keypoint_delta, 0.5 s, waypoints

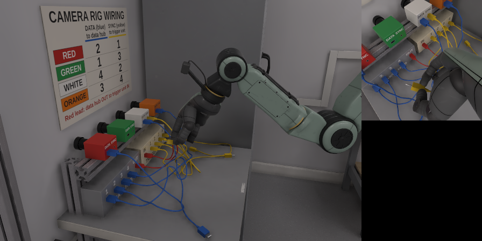R -18 342 697, -43 77 -47, -21 42 88, 0, tips 22 43 128, 25 69 131, 8 54 76, -13 51 67. Camera 512, 0 36 93, 100 0 0

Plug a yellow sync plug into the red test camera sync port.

R448506472470476495489487487t501508496i501492495m500499501r500500501
